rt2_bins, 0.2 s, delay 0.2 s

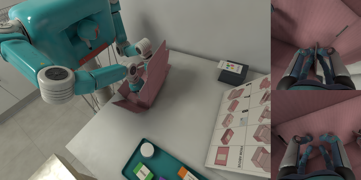R 417 16 19, 13 23 -97, 80 56 24, 27, tips 0 -19 123, 21 0 123, 0 21 123, -22 0 123. L 433 154 37, 31 10 -95, -94 16 -29, 3, tips 0 10 121, 6 0 120, 0 -7 119, -11 0 122. Base. Camera 720 -349 605, -45 47 -76, 80 59 -11

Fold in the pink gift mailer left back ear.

0 128 128 128 128 128 128 176 128 128 128 128 128 128 128 128 128 128 128 128 128 128 125 128 134 129 255 128 128 128 128 128 128 128 128 128 128 128 128 128 128 128
